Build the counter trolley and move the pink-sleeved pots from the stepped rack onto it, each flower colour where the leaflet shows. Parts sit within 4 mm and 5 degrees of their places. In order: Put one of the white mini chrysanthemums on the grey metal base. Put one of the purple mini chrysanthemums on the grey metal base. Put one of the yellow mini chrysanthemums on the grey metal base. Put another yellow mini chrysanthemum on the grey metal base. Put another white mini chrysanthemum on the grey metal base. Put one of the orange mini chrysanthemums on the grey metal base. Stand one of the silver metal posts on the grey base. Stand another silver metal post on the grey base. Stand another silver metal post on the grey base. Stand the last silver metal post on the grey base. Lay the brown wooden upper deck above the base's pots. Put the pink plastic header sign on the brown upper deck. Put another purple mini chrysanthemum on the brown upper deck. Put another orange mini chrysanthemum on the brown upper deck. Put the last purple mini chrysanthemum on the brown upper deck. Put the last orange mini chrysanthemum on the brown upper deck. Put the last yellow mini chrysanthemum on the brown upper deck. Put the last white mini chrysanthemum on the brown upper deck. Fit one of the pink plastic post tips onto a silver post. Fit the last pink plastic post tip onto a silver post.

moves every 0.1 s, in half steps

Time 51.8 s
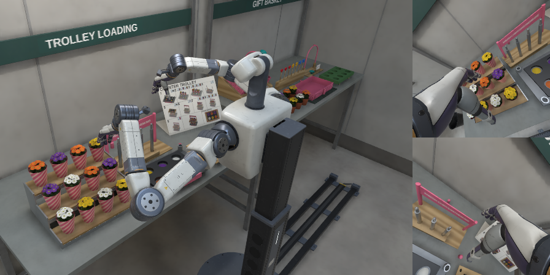C531 R453690654500600500426500567096t515488623i521606624m504606625r487607622l472604602e545660674 L421692535500600500574500433096t515512623i521394624m504394625r487393622l472396602e462693456

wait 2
Li501500500r500511501l500502501
Li502500500m501500500r500542494l502524507
Li502500500m502500500r502563467l506554496
Lr503550448l507561468
Ll505538455
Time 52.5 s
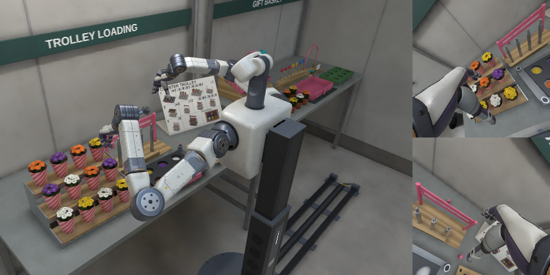C531 R453690654500600500426500567096t515488623i521606624m504606625r487607622l472604602e545660674 L421692535500600500574500433096t515512623i523395624m506394625r489457590l477451597e462693456

Ll501511465
Ll500500486
Lr500500495l501500495
R500496500 L500496500l501499497
R500486500e500486500 L500486500r500500498l501500498e500486500
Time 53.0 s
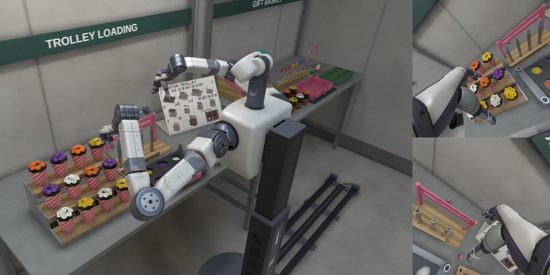C531 R453690654500600500426500567096t515488623i521606624m504606625r487607622l472604602e545660674 L421692535500600500574500433096t515512623i523394624m506394625r490460568l479462562e462693456

R500474500e500472500 L500474500r500500499l500499499e500474500
R500462500e500462500 L500462500e500462500
R502452500e500456500 L502452500e498454500
R500448500e500454498 L500448500e498452500
R500454500e500456500 L500454500e498456500
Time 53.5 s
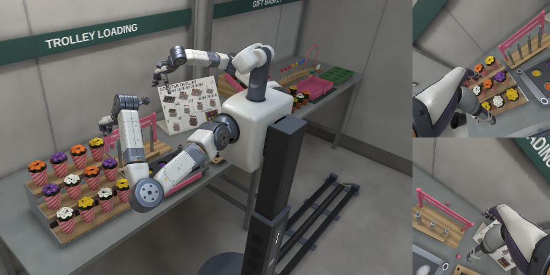C531 R453679654500600500426500567096t515488623i521606624m504606625r487607622l472604602e545650674 L421681535500600500574500433096t515512623i523394624m506394625r490460566l479461560e461683456

R500460500e500460500 L500460500e500460500
R500460500e500460500 L500460500e500460500
R500458500e500460500 L500458500e500458500
R500458500e500458500 L500458500e500458500
R500460500e500458500 L500460500e500460500
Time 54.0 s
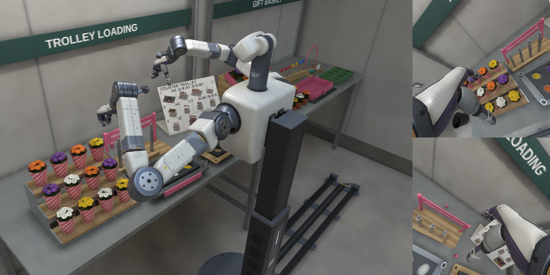C531 R453668654500600500426500567096t515488623i521606624m504606625r487607622l472604602e545639674 L421670535500600500574500433096t515512623i523394624m506394625r490460566l479461560e461672456

R500460500e500460500 L500460500e500460500
R500462500e500460500 L500462500e500460500
R500464500e500462500 L500464500e502462500
R500460500e500460500 L500460500e500460500
R500460500e500460500 L500460500e500460500
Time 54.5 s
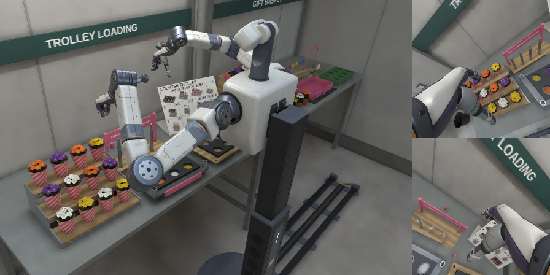C531 R453658654500600500426500567096t515488623i521606624m504606625r487607622l472604602e545628674 L421659535500600500574500433096t515512623i523394624m506394625r490460566l479461560e461661456

R500466500e500462500 L500464500e502464500
R500476500e500470502 L500476500e506472498
R500488500e502482502 L500488500
Re500496500 L500498500
hold
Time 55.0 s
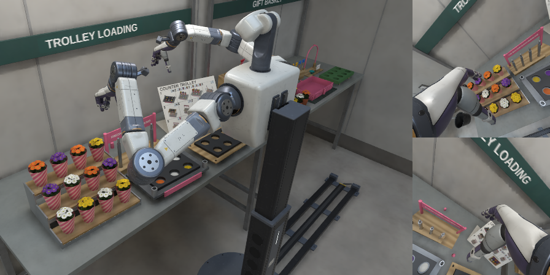C531 R453652654500600500426500567096t515488623i521606624m504606625r487607622l472604602e545622674 L422654535500600500574500433096t515512623i523394624m506394625r490460566l479461560e462655456

hold
hold
hold
B500501507
B500504522
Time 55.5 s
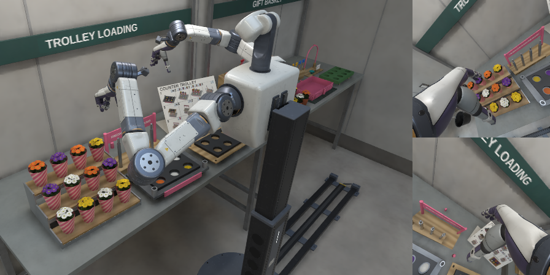C531 R453652653500600500425500567096t515488623i521606624m504606625r487607622l472604602e544622674 L422654534500600500575500433096t515512623i523394624m506394625r490460566l479461560e463655455

B500508538
B500511552
B501513562
B502513565
B502512563
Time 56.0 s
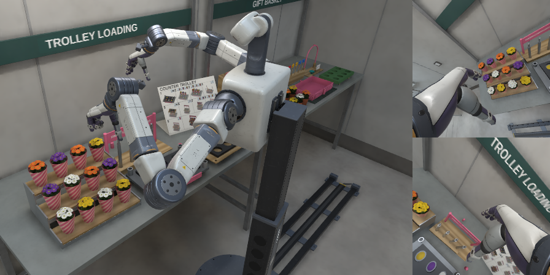C531 R427652620500600500412500548096t515488623i521606624m504606625r487607622l472604602e516622663 L424654496500600500587500452096t515512623i523394624m506394625r490460566l479461560e479655433

B502511557
B502508544
B502505528
B501502512
hold
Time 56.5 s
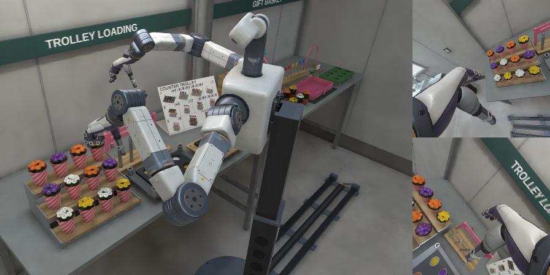C531 R417652601500600500407500537096t515488623i521606624m504606625r487607622l472604602e497622652 L428654478500600500593500462096t515512623i523394624m506394625r490460566l479461560e494655419

hold
hold
hold
hold
hold
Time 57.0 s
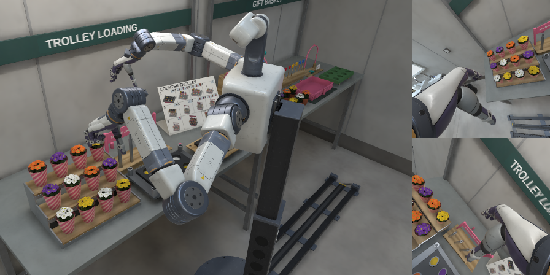C531 R418652602500600500407500538096t515488623i521606624m504606625r487607622l472604602e497622652 L429654479500600500593500462096t515512623i523394624m506394625r490460566l479461560e493655419

hold
hold
hold
R500500500
R507500512502502502500
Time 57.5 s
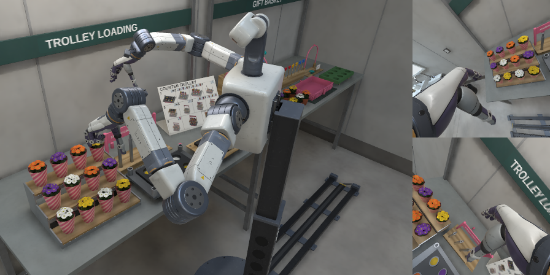C531 R418652602500600500407500538096t515488623i521606624m504606625r487607622l472604602e497622652 L429654479500600500593500462096t515512623i523394624m506394625r490460566l479461560e493655419

R518502535504506504500
R532504564504508506500
R543506587505512508500
R550508599505514508500
R552508599505514508500
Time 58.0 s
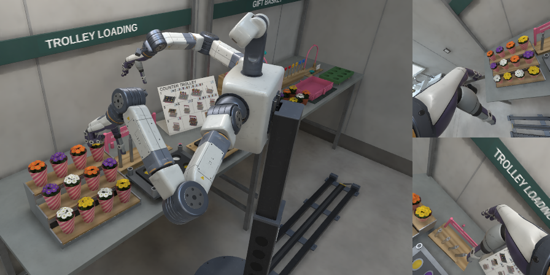C531 R428654622493600505412492547096t515488623i521606624m504606625r487607622l472604602e509624665 L429654479500600500593500462096t515512623i523394624m506394625r490460566l479461560e493655419

R552508599507514508500
R550506597507514508500
R548508597507514508500
R550508599507514508500
R550508599507514508500 L500500502
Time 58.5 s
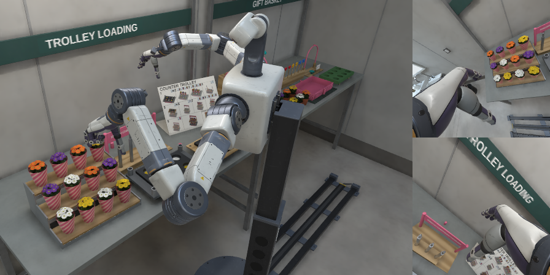C531 R439655646487598512419482555096t515488623i521606624m504606625r487607622l472604602e530627679 L428654479500600500593500462096t515512623i523394624m506394625r490460566l479461560e493655419

R550508599507514508500
R550508599507514508500
R550508599507514508500
R548508597507514508500
R548508597507514510500
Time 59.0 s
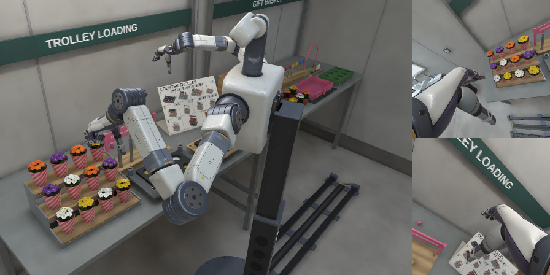C531 R454657675480596522430470565096t515488623i521606624m504606625r487607622l472604602e553632686 L429654479500600500593500462096t515512623i523394624m506394625r490460566l479461560e493655419

R550506597507514510500
R550508597507514508500
R548508597507514508500
R546508593507512508500
R541506581507512508500
